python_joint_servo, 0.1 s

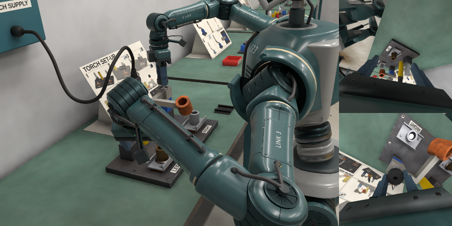R joints 110 28 -104 91 -72 86 -163, 484 -108 1056, 0 0 -100, -67 74 0, 40. L joints 134 108 -114 126 117 -89 -46, 303 338 1065, 18 -55 -82, 95 31 0, 89. Torso joints 409. Base. Camera -48 914 1460, 41 -81 -42, -91 -42 -7
right.servo_j([1.927, 0.488, -1.811, 1.580, -1.259, 1.504, -2.838])
right.gripper.move(0.040)
left.servo_j([2.332, 1.888, -1.988, 2.194, 2.041, -1.545, -0.811])
left.gripper.move(0.089)
torso.move(0.409)
base.move(0.000, 0.000, 0.000)

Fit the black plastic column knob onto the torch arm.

right.servo_j([1.919, 0.488, -1.814, 1.580, -1.265, 1.498, -2.839])
right.gripper.move(0.035)
left.servo_j([2.331, 1.887, -1.989, 2.193, 2.041, -1.545, -0.811])
